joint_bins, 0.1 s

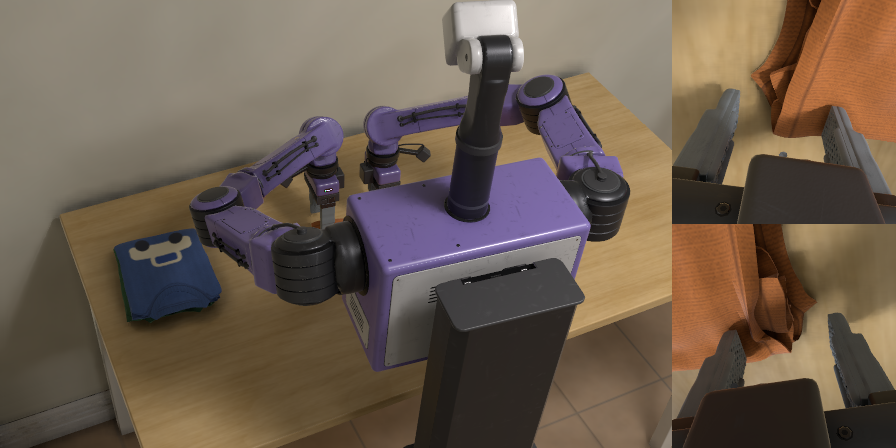R joints 89 17 65 76 -57 -80 -11, 520 -60 36, -9 0 -100, 100 0 -9, 64. L joints 65 22 99 77 -74 -106 -2, 521 74 37, -10 0 -99, -99 0 10, 64. Torso joints 786. Base. Camera -873 536 1466, 67 -24 -70, -31 -95 3

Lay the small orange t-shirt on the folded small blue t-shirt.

126 127 128 126 128 129 126 172 127 127 127 125 128 129 126 173 128 128 128 128
